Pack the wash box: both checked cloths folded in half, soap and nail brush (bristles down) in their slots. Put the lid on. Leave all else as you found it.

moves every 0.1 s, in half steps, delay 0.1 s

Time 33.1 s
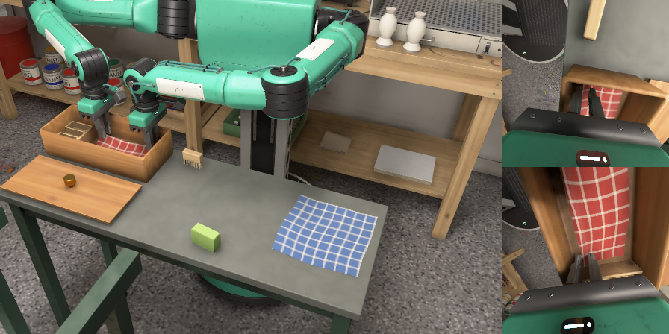C540 R404698529500600500463500407013e351638605 L440699514500600500463500407014e524632477

R512404498 L512404498
R539430480 L538428478
R570460461500502500528 L567458460500502500528
R588484448 L585482447
R592496448e520448376 L591498446
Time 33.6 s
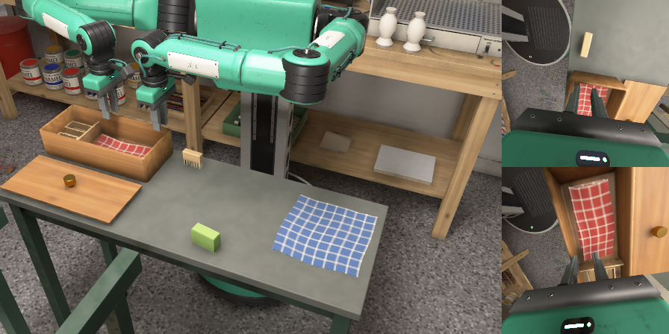C540 R414683523500600500462500407038e351630593 L450683508500600500463500407032e533624474

R591500449500502500500e528448379 L590502447500502500500
R589500450 L588502448
R591502449 L590502447
R592502448 L591502446499502498500e597506489
R591502449 L590502447e600502494
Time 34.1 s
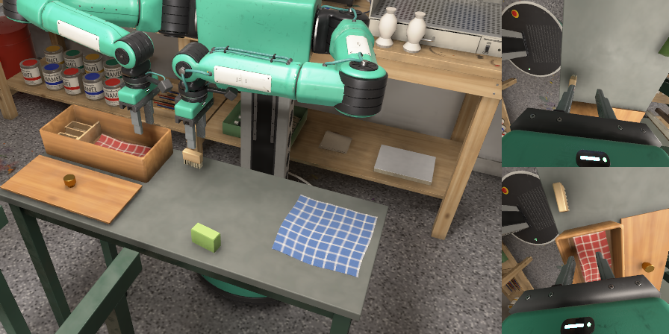C540 R439683508500600501461500408041e359618559 L475683493500600500461500408042e561626466

R591502449499502498500 L590500447e597502501
R592502448 L591500446500502500500
R592500448498502501500e575486409 L591502446
R591500449e579486416 L591502446
R591502449e579496424 L590500447499502498500
